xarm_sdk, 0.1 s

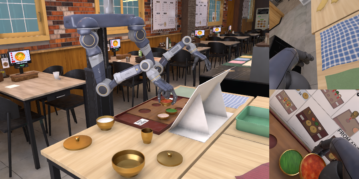R 469 0 97, 0 0 -100, 96 26 0, 61, tips 15 8 124, 24 83 125, 6 85 125, -10 42 56, -22 41 51. L 408 551 183, 0 0 -100, -94 -35 0, 96, tips 15 12 123, 21 -106 124, 4 -106 125, -13 -107 122, -28 -104 102. Base. Camera 1167 -1057 547, -64 72 -28, 75 66 -4
right.set_servo_cartesian([469.5, 0.0, 97.2, -179.8, 0.0, 105.3])
right.set_gripper_position(538)
right.move_thumb(14.7, 8.0, 124.4)
right.move_index(23.9, 82.8, 125.3)
right.move_middle(6.2, 84.8, 125.1)
right.move_ring(-10.4, 42.4, 55.8)
right.move_little(-21.9, 41.4, 50.9)
left.set_servo_cartesian([408.1, 551.0, 182.9, -179.9, -0.1, -69.4])
left.set_gripper_position(850)
left.move_thumb(15.1, 12.0, 123.1)
left.move_index(21.1, -105.7, 124.2)
left.move_middle(4.0, -106.2, 125.3)
left.move_ring(-12.5, -106.9, 121.5)
left.move_little(-28.1, -104.4, 102.2)
base.move(0.0, 0.0, 0.0)

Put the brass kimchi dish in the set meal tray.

right.set_servo_cartesian([468.8, 43.5, 96.6, -179.9, 0.0, 105.4])
right.set_gripper_position(410)
right.move_thumb(15.5, 29.9, 122.4)
right.move_index(22.6, 70.9, 124.5)
right.move_middle(6.2, 72.5, 123.1)
right.move_ring(-10.6, 42.7, 55.6)
right.move_little(-21.4, 41.4, 50.8)
left.set_servo_cartesian([407.8, 550.6, 183.2, -179.9, -0.1, -69.4])
base.move(-0.3, 0.1, 0.0)
